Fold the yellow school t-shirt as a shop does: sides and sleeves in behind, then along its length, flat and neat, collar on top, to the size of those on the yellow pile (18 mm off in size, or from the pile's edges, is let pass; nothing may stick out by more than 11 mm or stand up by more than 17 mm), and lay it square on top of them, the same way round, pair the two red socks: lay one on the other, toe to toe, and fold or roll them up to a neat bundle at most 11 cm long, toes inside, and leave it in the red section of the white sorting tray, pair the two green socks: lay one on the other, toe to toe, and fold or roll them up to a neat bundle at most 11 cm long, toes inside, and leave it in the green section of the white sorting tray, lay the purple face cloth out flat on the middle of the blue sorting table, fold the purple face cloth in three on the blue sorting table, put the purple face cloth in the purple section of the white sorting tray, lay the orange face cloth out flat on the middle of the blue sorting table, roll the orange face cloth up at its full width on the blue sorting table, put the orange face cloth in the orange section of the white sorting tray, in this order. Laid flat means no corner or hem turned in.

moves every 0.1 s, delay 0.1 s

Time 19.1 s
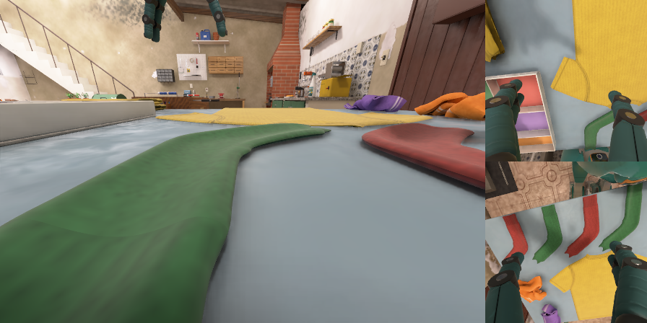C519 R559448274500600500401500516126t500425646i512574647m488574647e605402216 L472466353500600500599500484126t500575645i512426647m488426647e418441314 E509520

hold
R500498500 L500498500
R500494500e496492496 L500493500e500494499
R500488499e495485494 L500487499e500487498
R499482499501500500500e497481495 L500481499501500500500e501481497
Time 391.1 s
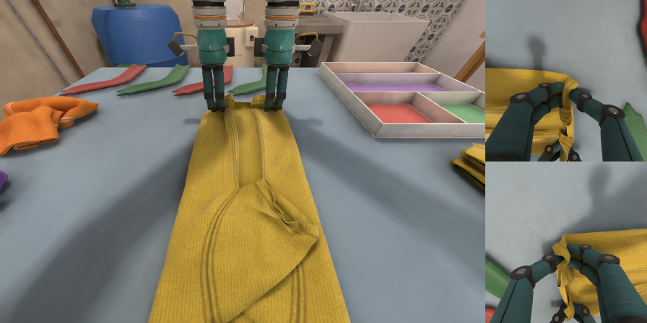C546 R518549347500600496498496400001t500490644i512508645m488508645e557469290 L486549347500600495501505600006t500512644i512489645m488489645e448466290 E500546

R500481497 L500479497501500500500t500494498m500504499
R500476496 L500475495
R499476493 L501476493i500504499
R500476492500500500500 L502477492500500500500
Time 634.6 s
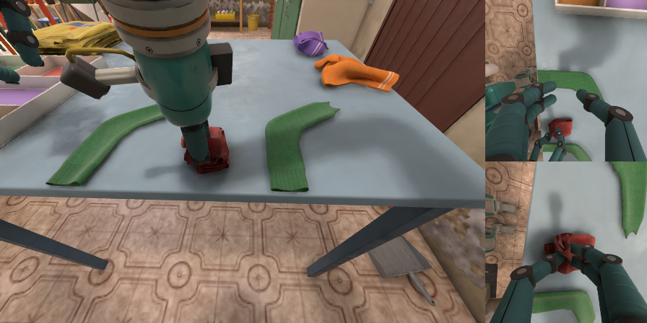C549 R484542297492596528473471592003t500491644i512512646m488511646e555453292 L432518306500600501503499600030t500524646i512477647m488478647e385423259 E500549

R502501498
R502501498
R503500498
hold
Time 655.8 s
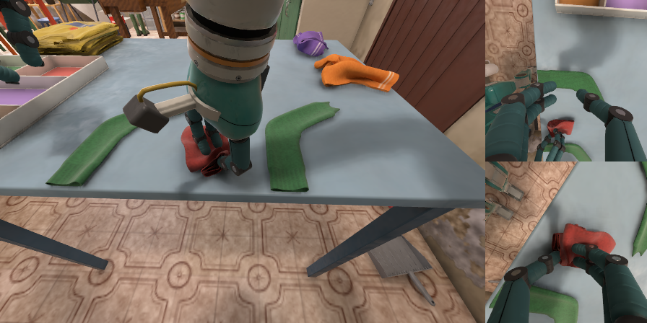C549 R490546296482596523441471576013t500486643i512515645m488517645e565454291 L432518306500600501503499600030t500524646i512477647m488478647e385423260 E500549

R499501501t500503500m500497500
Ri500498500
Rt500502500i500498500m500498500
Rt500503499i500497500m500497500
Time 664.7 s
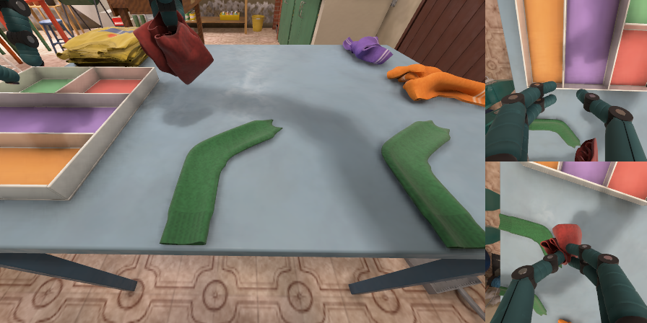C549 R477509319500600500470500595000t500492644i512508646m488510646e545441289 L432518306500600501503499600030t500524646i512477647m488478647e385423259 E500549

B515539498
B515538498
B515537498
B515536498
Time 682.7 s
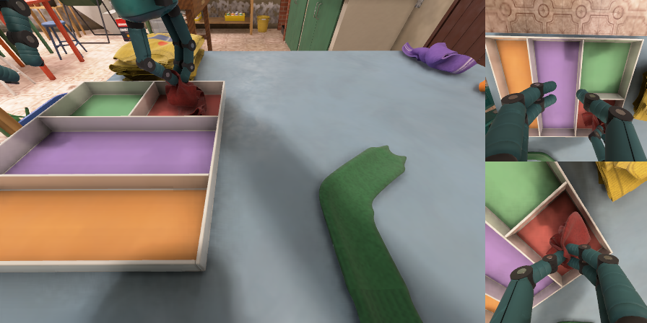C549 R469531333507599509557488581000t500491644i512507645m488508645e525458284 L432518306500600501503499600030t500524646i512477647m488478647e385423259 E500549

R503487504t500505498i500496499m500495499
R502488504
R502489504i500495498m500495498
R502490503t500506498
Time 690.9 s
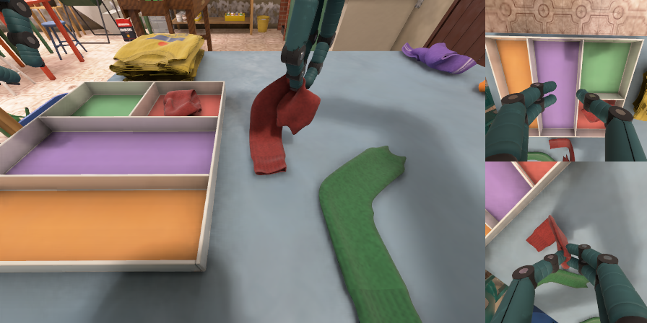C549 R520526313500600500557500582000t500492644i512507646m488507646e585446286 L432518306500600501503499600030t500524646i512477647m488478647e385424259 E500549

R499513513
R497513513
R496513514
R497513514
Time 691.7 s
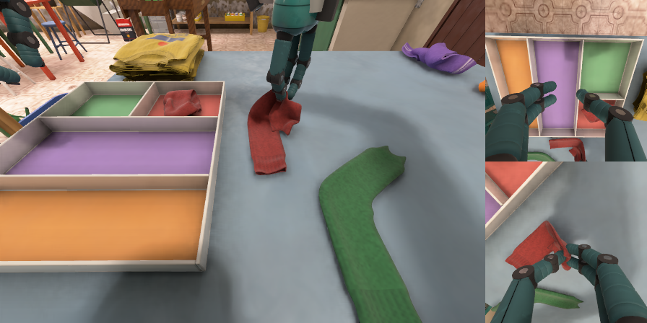C549 R518537325500600500557500582000t500492644i512507646m488507646e579454289 L432518306500600501503499600030t500524646i512477647m488478647e385424259 E500549

R495513513497501503500
R495513513495500504500
R497513514495500504500
R497512513495500504500
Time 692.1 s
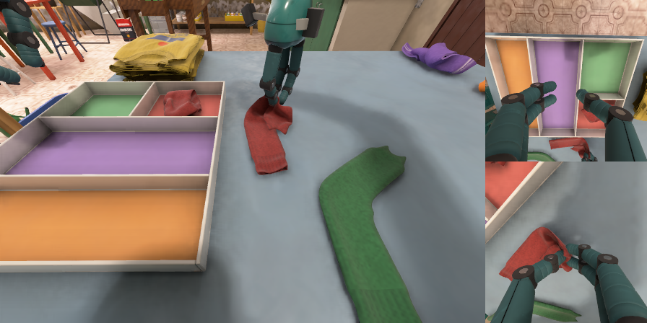C549 R516543331496600494558507581000t500492644i512507646m488507646e573462290 L432518306500600501503499600030t500524646i512477647m488478647e385424259 E500549

R496510511496500503500
R497507509497500502500
R499505506
R500503503499500501500
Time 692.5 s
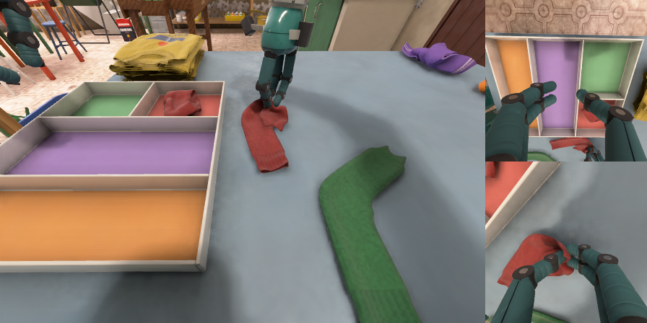C549 R514547335492599488557514581000t500492644i512507646m488507646e568467291 L432518306500600501503499600030t500524646i512477647m488478647e385424259 E500549

hold
hold
hold
R500500500502500499500t500505498i500495499
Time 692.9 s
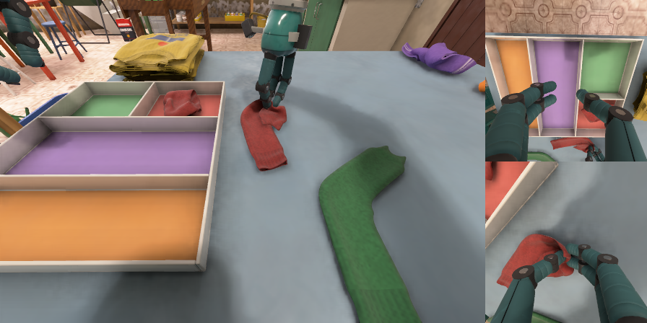C549 R514547336491599488557515581000t500492644i512507646m488507646e568467291 L432518306500600501503499600030t500524646i512477647m488478647e385424259 E500549

R500500500503500498500t500500499i500500499m500500499
R500499500503500498500t500495501i500505501m500505501
R500499500503500498500t500494501i500506501m500506501
R500498500504500497500t500490501i500510501m500509501
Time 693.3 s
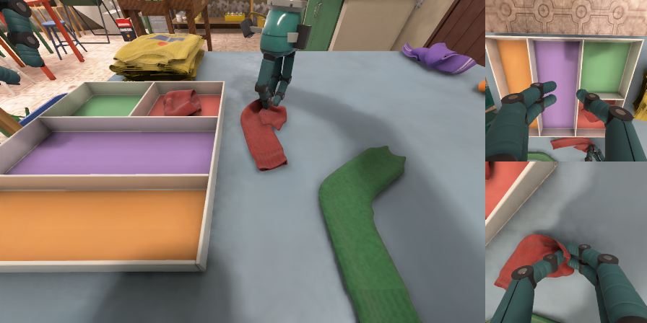C549 R514547336493599491558511581003t500490645i512509646m488510646e569466291 L432518306500600501503499600030t500524646i512477647m488478647e385424259 E500549

R500498500504499497500t500495501i500505501m500505501
R499499499503499498500t500493500i500507500m500507500
R500500499503500498500t500497500i500504500m500504500
R500498500503500498500t500494500i500506500m500506500
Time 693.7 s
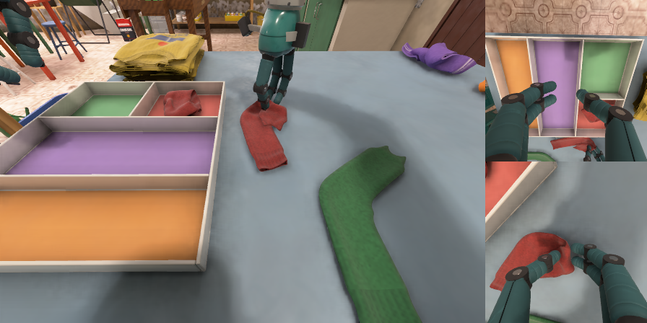C549 R514547335497600496557504582019t500481646i512517647m488517647e569464291 L432518306500600501503499600030t500524646i512477647m488478647e385424259 E500549

R500497500503500498500t500496500i500504500
R500495500502500498500
R500493500t500499500
R500489497
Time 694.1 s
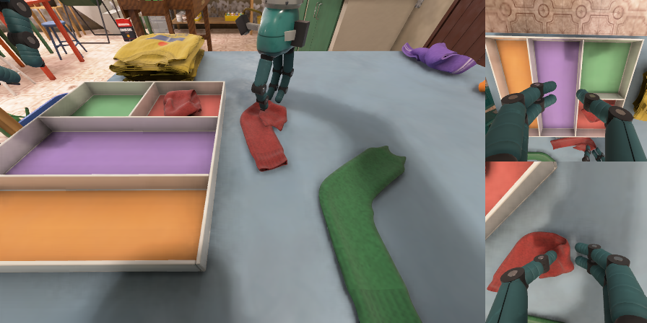C549 R514545336500600500557500582028t500477646i512522647m488522647e569462291 L432518306500600501503499600030t500524646i512477647m488478647e385424259 E500549

R500487493
R500485490
R500486487
R501489486e509487499
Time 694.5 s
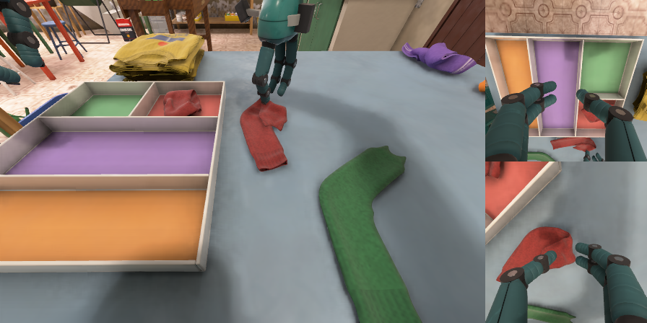C549 R514539332500600500557500582028t500477646i512522647m488522647e573457290 L432518306500600501503499600030t500524646i512477647m488478647e385424259 E500549

R502493487
R501496492
hold
R500500500
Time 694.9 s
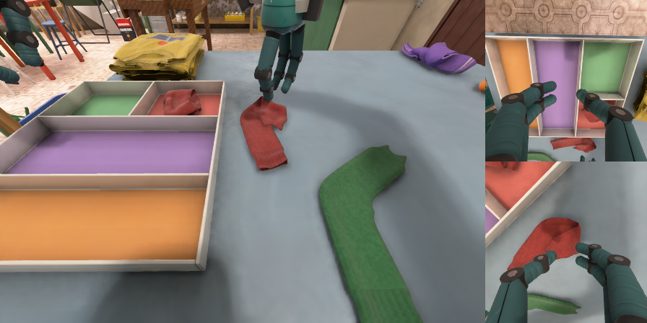C549 R515536328500600500557500582028t500477646i512522647m488522647e575454290 L432518306500600501503499600030t500524646i512477647m488478647e385423259 E500549

hold
Rt500499500i500501500m500501500
R501500499500498500500
R501500497501495500500
R502500495501491500500
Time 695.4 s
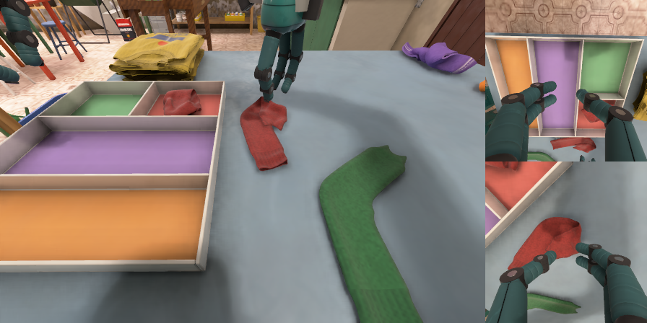C549 R515536328500600500556500583030t500476646i512523647m488523647e575454290 L432518306500600501503499600030t500524646i512477647m488478647e385423259 E500549

R502501493501488500500
R502501492501488500500
R502501492500488500500
R502501492500487499500
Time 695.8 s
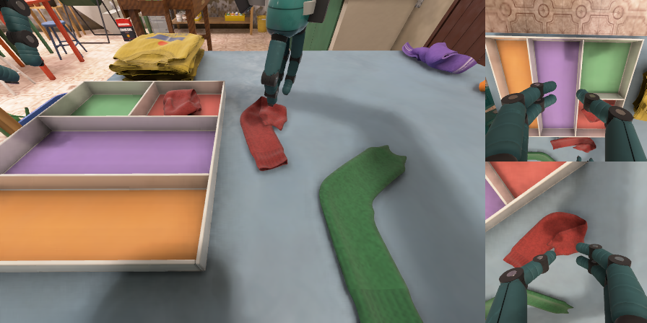C549 R516537325500600502543498590030t500476646i512523647m488523647e577454289 L432518306500600501503499600030t500524646i512477647m488478647e385423259 E500549

R502502493501487499500
R502503494501488500500
R502504495500488500500
R502503495500488500500
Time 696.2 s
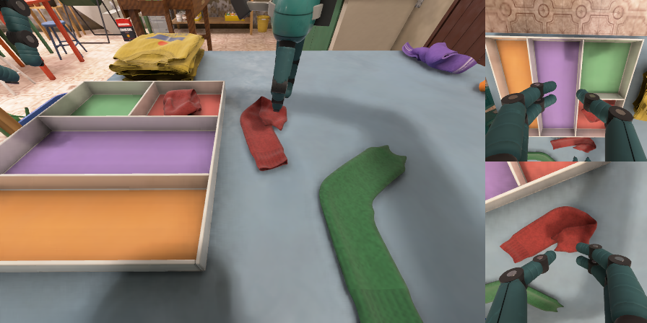C549 R517538322500600503523497597030t500476646i512523647m488523647e580454289 L432518306500600501503499600030t500524646i512477647m488478647e385423259 E500549

R502503495501488500500
R502503495501488500500
R502504495501488500500
R501504495501487500500
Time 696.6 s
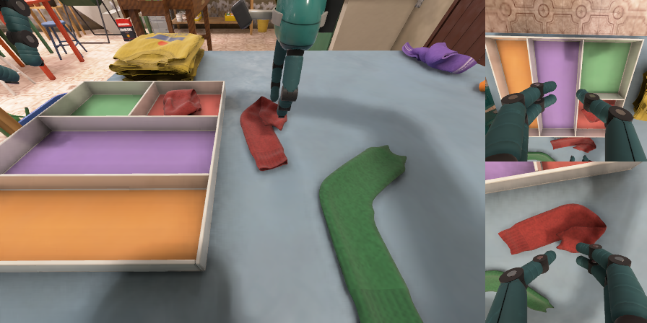C549 R517539320500600504505496600030t500476646i512523647m488523647e582454288 L432518306500600501503499600030t500524646i512477647m488478647e385423259 E500549

R501505496501488500500
R501506496500491500500
R501508497500494500500
R502511498
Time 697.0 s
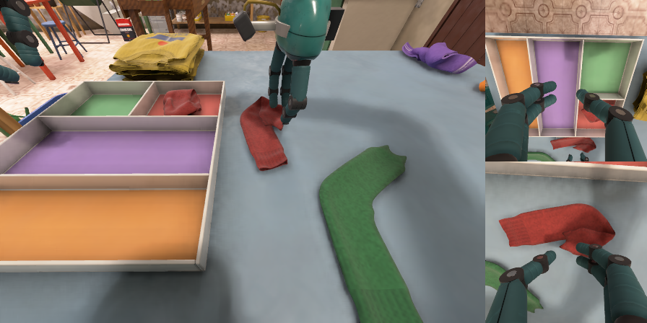C549 R518541318499600505490495599030t500476646i512523647m488523647e582456288 L432518306500600501503499600030t500524646i512477647m488478647e385423259 E500549

R502513498
R501511498
R500507499
hold
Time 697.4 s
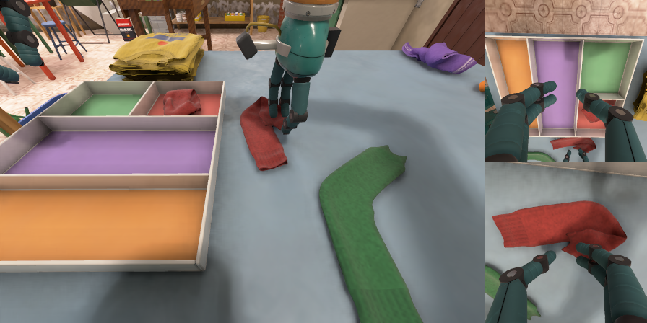C549 R518546317499600505488495599030t500476646i512523647m488523647e582458288 L432518306500600501503499600030t500524646i512477647m488478647e385423259 E500549

hold
hold
R500501500
R500502500
R500502500
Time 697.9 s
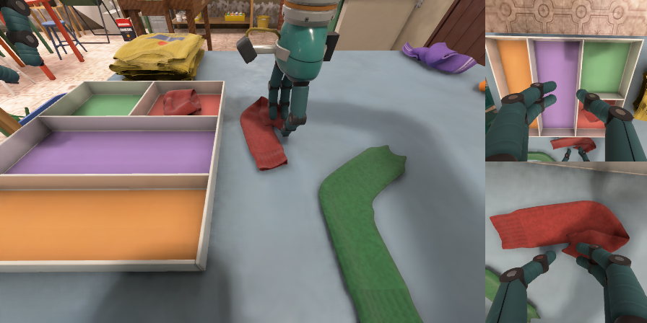C549 R518547317499600505488495599030t500476646i512523647m488523647e582458288 L432518306500600501503499600030t500524646i512477647m488478647e385423259 E500549

R500502500
R500503500
hold
R501502500
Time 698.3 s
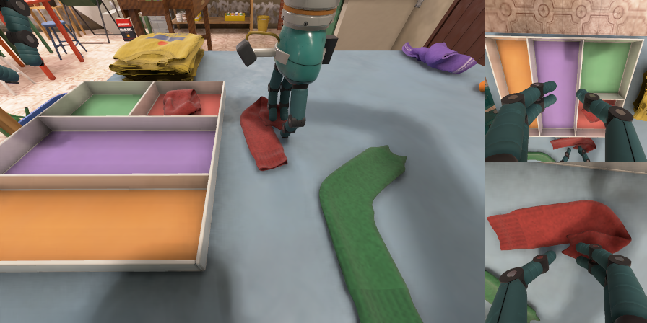C549 R518548317499600505488495599030t500476645i512523647m488523647e582459288 L432518306500600501503499600030t500524646i512477647m488478647e385423259 E500549

R501503500
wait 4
Rt500501500i500499500m500498500
R500502501t500505499i500496499m500495499
R500502502t500507498i500494498m500494498
R500501503t500508498i500493499m500494498
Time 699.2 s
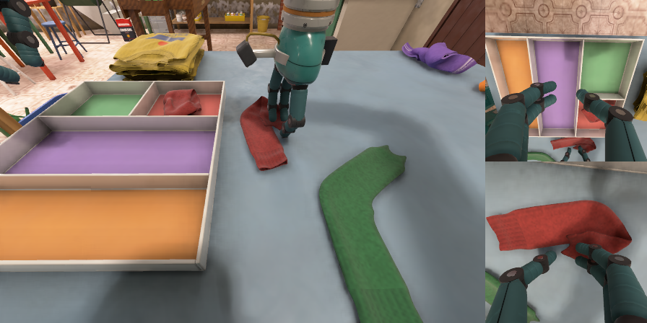C549 R518548318499600505488495599023t500479645i512520646m488519646e582459288 L432518306500600501503499600030t500524646i512477647m488478647e385423260 E500549

R500501503i500496499m500496499
R500500502t500505499i500496499m500496499
R500501502t500504499i500496499m500496499
R500501503
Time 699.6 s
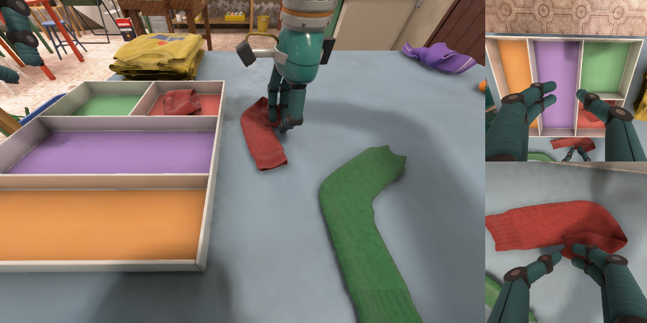C549 R518548319499600505488495599012t500486643i512515644m488514645e582459288 L432518306500600501503499600030t500524646i512477647m488478647e385423259 E500549

R500501503t500503500i500497500m500497500
R500502502
R500502502t500502500i500498501m500498501
R500502502t500502499i500498500m500498500
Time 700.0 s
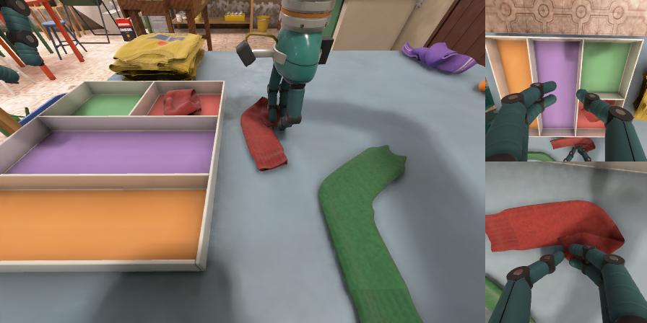C549 R518548320499600505488495599005t500489643i512511644m488511644e581460289 L432518306500600501503499600030t500524646i512477647m488478647e385423259 E500549

R500502503t500502500m500498500
R500502503t500503500i500499501m500498500
Ri500499501
R500502501i500499501m500499500
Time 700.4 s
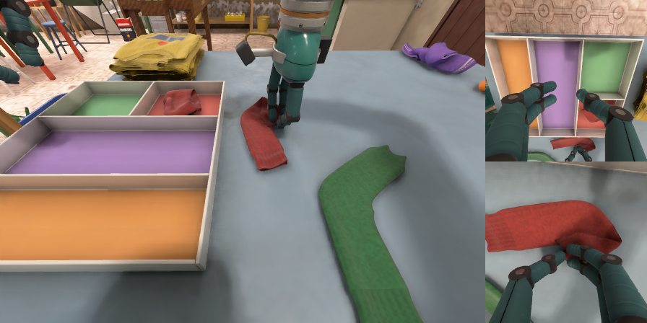C549 R518548321499600505488495599000t500491643i512508643m488508644e581460289 L432518306500600501503499600030t500524646i512477647m488478647e385423260 E500549

Rt500502500i500499501
Rm500499501
Rt500502500
Rt500503499i500499500m500498500
hold
Ri500499501m500498500
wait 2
Rt500502499i500499500
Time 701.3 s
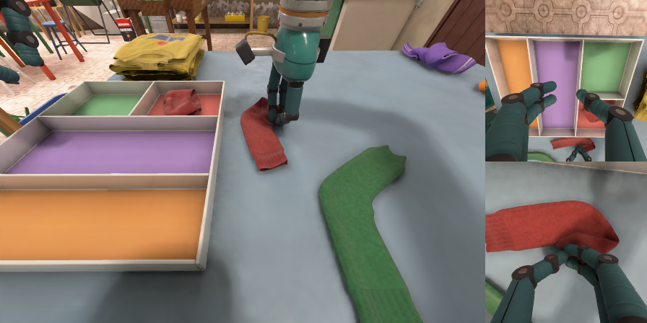C549 R518548321499600505489495599000t500494643i512505644m488505644e581460289 L432518306500600501503499600030t500524646i512477647m488478647e385423260 E500549

R500498501499502500500m500499500
R501494502498508500500
R502490503498512501500t500502500i500499500
R504487505497513501500
R505487507497514501500i500499500m500498500
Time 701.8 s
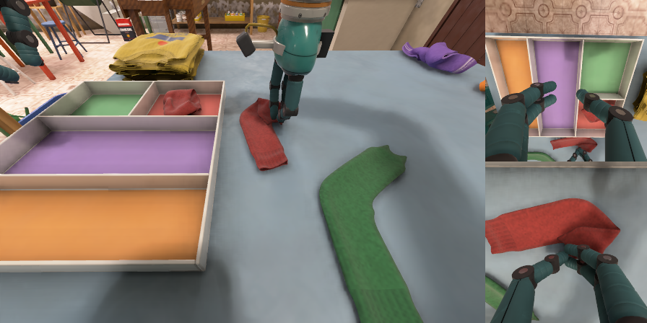C549 R519545322498600503501497600000t500495642i512505644m488505645e582459288 L432517306500600501503499600030t500524646i512477647m488478647e385423259 E500549

R500500500500500500500t500496503i500503503m500502502 L500500500
Rt500499503i500500503m500499502
Rt500500502i500499502
Rt500501500i500499500m500499500
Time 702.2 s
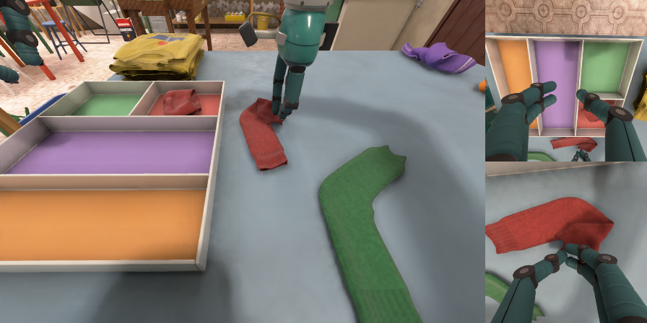C549 R519545322498600502503498600000t500493645i512506647m488505647e582459288 L432517306500600501503499600030t500524646i512477647m488478647e385423259 E500549

Rt500506498i500495498m500495498
Rt500509496i500493497m500492497
Rm500493497
Rt500505497i500496498m500496498
R499500501501501500500t500502499i500499499m500498499
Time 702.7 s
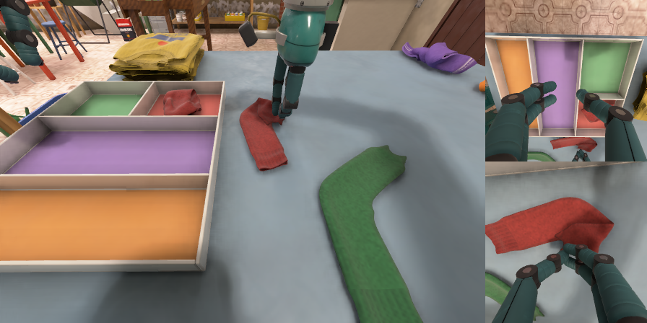C549 R519544322498600502503498600000t500496645i512504646m488503646e582459288 L432517306500600501503499600030t500524646i512477647m488478647e385423259 E500549

R498500502t500491500i500508500m500509500
R498500502501501499500t500489501i500510501m500511501
R498500502501502499500i500509501
R498500502501502499500t500491501i500509501m500509501
